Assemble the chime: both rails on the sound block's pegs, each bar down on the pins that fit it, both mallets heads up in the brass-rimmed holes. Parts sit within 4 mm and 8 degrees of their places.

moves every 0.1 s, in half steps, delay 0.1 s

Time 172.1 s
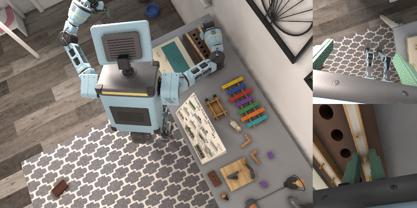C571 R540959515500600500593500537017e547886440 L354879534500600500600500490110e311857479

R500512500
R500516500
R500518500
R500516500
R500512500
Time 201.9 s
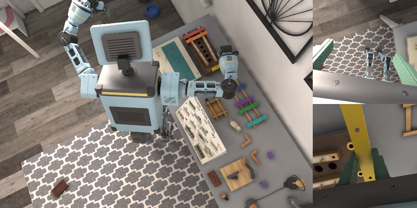C571 R562952465500600500542500409025e559878389 L354879534500600500600500490110e311857479

R444492584
R442494584
R442498584
R442498582
R442498582
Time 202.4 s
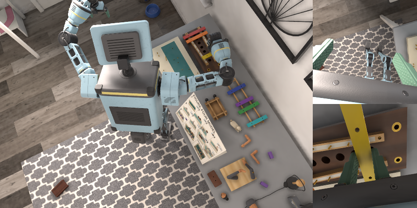C571 R547950489500600500542500409025e558882411 L354879534500600500600500490110e311857479

R442500582e474506587
R442500584
R444500584
R446502580
R453512567
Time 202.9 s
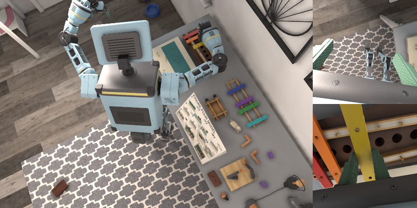C571 R531950512500600500542500409025e550885435 L354879534500600500600500490110e311857479

R471524542
R489530518
R497520504
R500506498
hold
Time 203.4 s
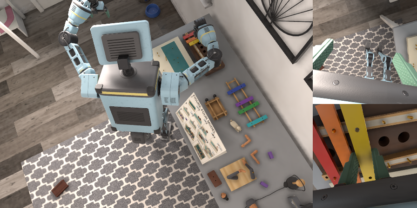C571 R525956520500600500542500409025e543888446 L354879534500600500600500490110e311857479

hold
R500502500
R500506500500498500500
R500510500
R500512500
R500516500
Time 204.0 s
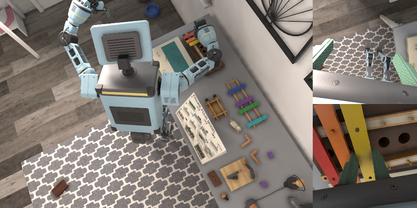C571 R525957519500600500543500410025e543888445 L354879534500600500600500490110e311857479

R500516500
R500516500
R500514502
hold
hold
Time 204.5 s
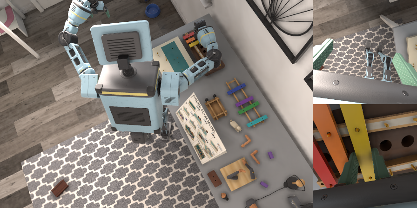C571 R525961520500600500543500410025e542890446 L354879534500600500600500490110e311857479

hold
R500502500500500500514
R500502500500500500507
hold
hold
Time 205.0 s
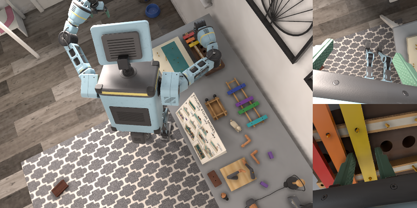C571 R525962520500600500543500410032e542890446 L354879534500600500600500490110e311857479

R500488500
R498466498
R508450485
R526448462
R543462436
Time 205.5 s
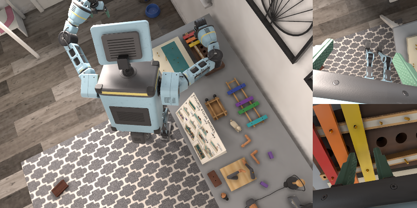C571 R527954517500600500543500410032e544888444 L354879534500600500600500490110e311857479

R554482420
R559496410
R560502406
R560500406
R561500409
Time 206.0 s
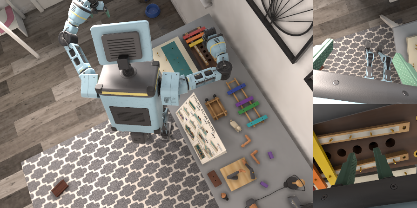C571 R542950494500600500543500410032e555884422 L354879534500600500600500490110e311857479

R561500409
R562500407
R562500407500498500503
R560500406
R560500406498500500504e496486414
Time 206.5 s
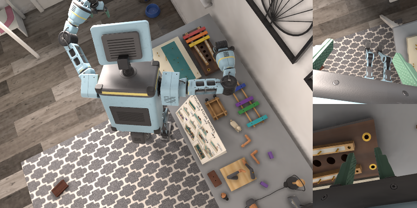C571 R559950468500600501544501410035e560880395 L354879534500600500600500490110e311857479

R560500406498500500500e489490417
R559502408500500500503
R561502409500500500500
R561504409
R561506411
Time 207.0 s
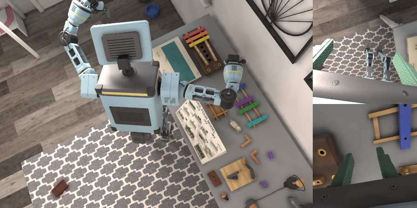C571 R575951443500600500544500410042e556876373 L354879534500600500600500490110e311857479

R561512411e480496448
R561518411e481500454
R561520411500498500505e482498463
R561522409e483498469
R559522408500500500497e486504473
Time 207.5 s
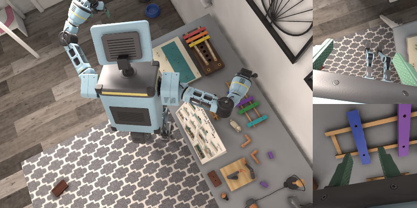C571 R592955418500600500545500411047e551874359 L354879534500600500600500490110e311857479

R559522410e489506480
R559522410e494510487
R556522416e497514493
R548516429e499512496
R533514447e500512500
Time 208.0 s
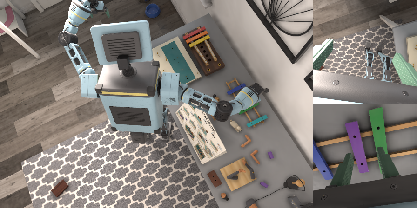C571 R608961394499600500545501411044e548876354 L354879534500600500600500490110e311857479

R519508469
hold
hold
hold
R500500498
R495508495
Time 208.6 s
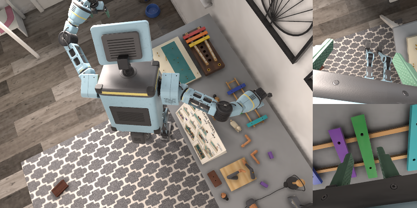C571 R611962388500600500545500411044e548878355 L354879534500600500600500490110e311857479

R483524491
R479538491500498500500
R481544491
R489544494
R496538499
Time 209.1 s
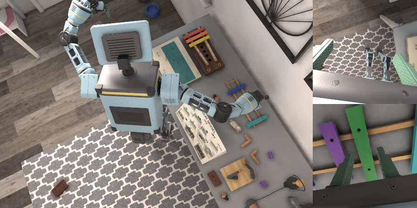C571 R607970386500600500545500411044e547879353 L354879534500600500600500490110e311857479

R500526502e503516507
R500512500
hold
hold
R500500500498500500473
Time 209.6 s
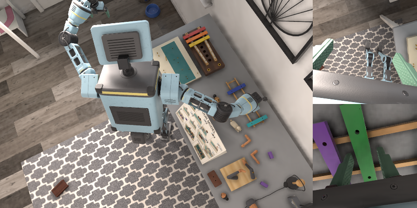C571 R607976386500600500545500411044e548882355 L354879534500600500600500490110e311857479

hold
hold
hold
hold
hold
R500488500
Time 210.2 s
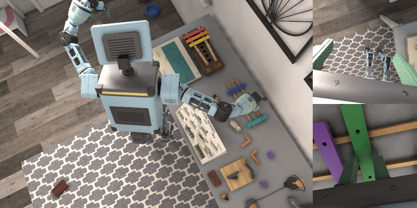C571 R607976386500600499545499411025e548882355 L354879534500600500600500490110e311857479

R500468500
R500454500
R500454498
R500466500
hold
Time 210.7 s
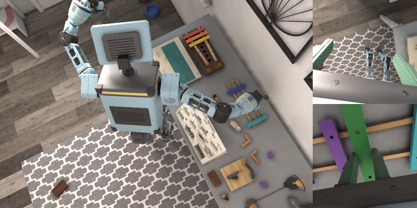C571 R607966386500600499545499411025e547878352 L354879534500600500600500490110e311857479

R500498500
hold
hold
R489492516e497500493
R476486537
R464478561
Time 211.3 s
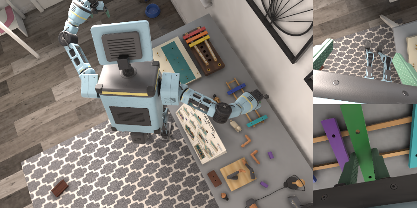C571 R606965387500600499545500411025e546877352 L354879534500600500600500490110e311857479

R453474577500502500500
R447468587e503486509
R446470586e506494513
R443470588e511496520
R443468590e514496525
